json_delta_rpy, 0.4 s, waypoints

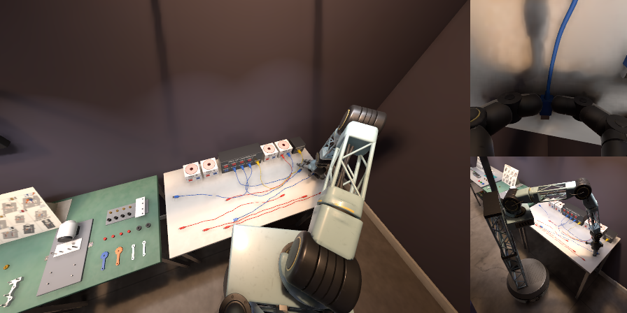R 732 -332 904, 19 -16 -97, 72 69 3, 9, tips 0 -20 157, 30 126 155, 0 13 160, -30 122 159. Base. Head 6 53. Camera 14 211 1994, 60 6 -80, 10 -100 0

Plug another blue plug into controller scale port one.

{"arm": {"position": {"x": 0.6, "y": 8.5, "z": 43.4}, "rotation": {"roll": 0.1, "pitch": -0.3, "yaw": 2.5}, "grip": 0.00, "thumb": {"thumb_x": 0.0, "thumb_y": 16.8, "thumb_z": -9.2}, "index": {"index_x": 0.0, "index_y": -0.5, "index_z": 0.5}, "middle": {"middle_x": 0.0, "middle_y": -28.2, "middle_z": -19.1}, "ring": {"ring_x": 0.0, "ring_y": 3.8, "ring_z": -3.8}}, "base": {"forward": 0.1, "left": 0.0, "turn_left": 0.0}}
